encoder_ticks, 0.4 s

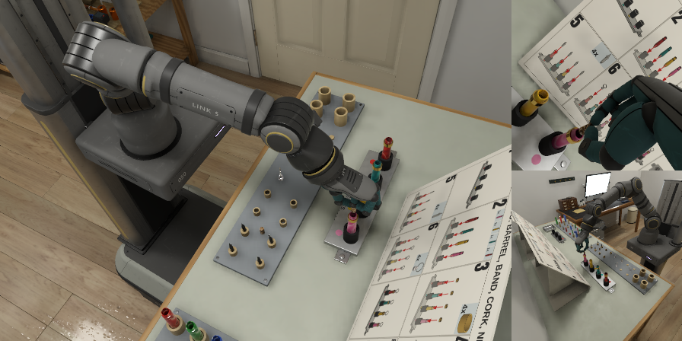R joints 49 34 57 86 -31 39 3, 595 -33 964, -1 0 -100, 99 15 -1, 0, tips 15 29 91, 16 45 92, 6 38 54. Torso joints 470. Base. Camera 731 -416 1636, -39 45 -80, 84 53 -12
2609,2433,2701,3026,1697,2496,2083,0,15,29,91,16,45,92,6,38,54,470,0,0,2048

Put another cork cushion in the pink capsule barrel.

2610,2435,2699,3032,1695,2488,2083,0,16,33,89,17,41,90,6,37,54,470,0,0,2048
